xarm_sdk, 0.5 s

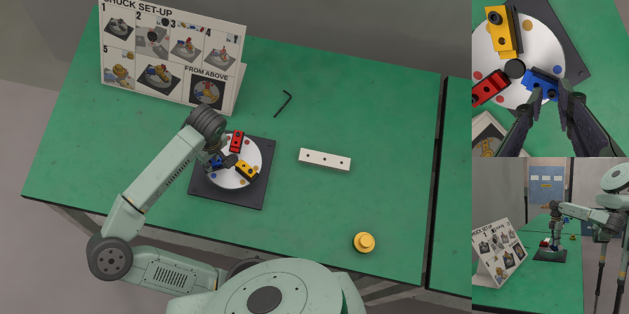R 587 52 968, 0 0 -100, -56 83 0, 22. Base. Camera 124 72 2256, 34 -7 -94, -16 -99 1
arm.set_servo_cartesian([587.3, 52.4, 968.4, 179.7, 0.1, -146.3])
arm.set_gripper_position(153)
base.move(0.0, 0.0, 0.0)

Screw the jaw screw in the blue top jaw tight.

arm.set_servo_cartesian([588.1, 54.6, 968.2, 179.9, -0.2, -77.9])
base.move(-0.2, 0.0, 0.0)
